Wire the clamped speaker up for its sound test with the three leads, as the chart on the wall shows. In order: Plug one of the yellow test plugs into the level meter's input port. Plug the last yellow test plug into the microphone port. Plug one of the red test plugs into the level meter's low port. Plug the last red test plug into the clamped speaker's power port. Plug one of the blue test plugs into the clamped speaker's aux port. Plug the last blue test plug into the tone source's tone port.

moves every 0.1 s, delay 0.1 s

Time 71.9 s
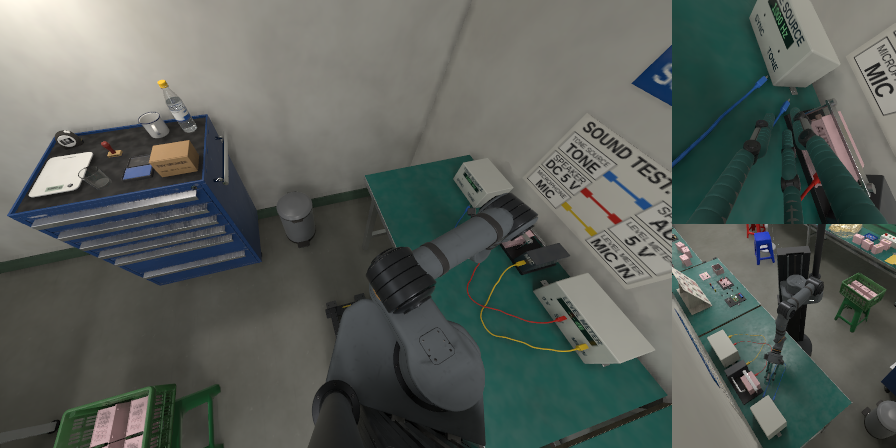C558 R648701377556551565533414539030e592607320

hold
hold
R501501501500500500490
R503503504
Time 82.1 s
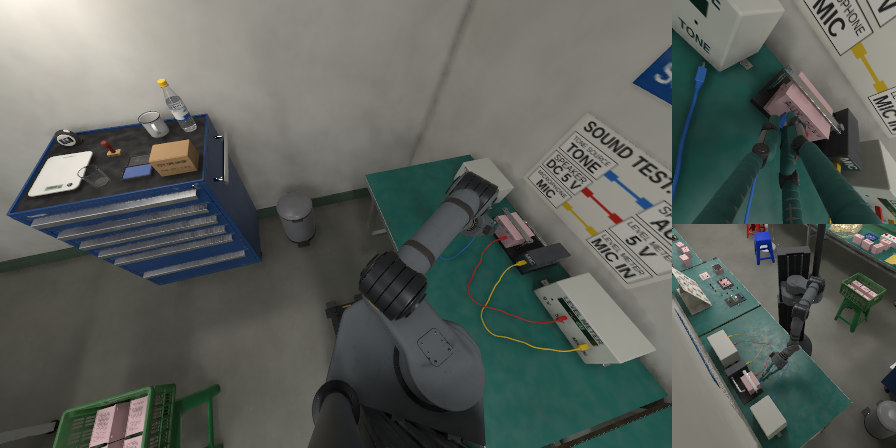C558 R655696368583552522550414513013e576604334

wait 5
R506500501
R509500502
R512500503
R513500503500500499500
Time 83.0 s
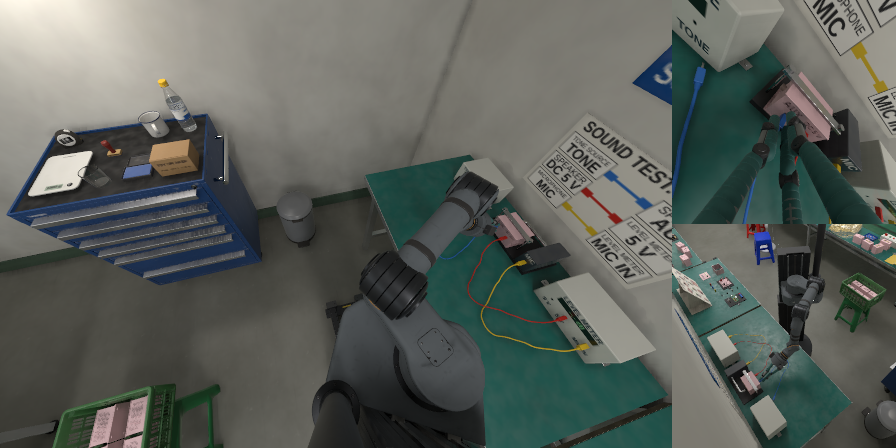C558 R656696369583552522550415513013e577605335

R512500503
hold
R506500501
R503499499
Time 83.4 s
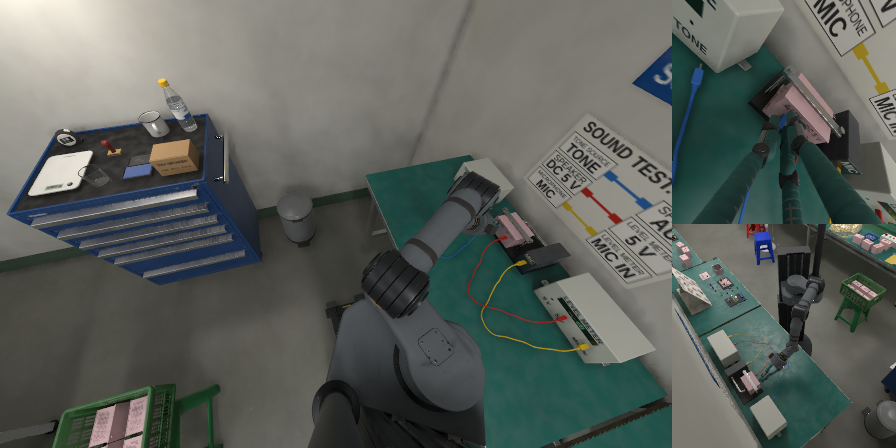C558 R657696369582552521551415513013e578605335

R500499499
R498499498
hold
hold
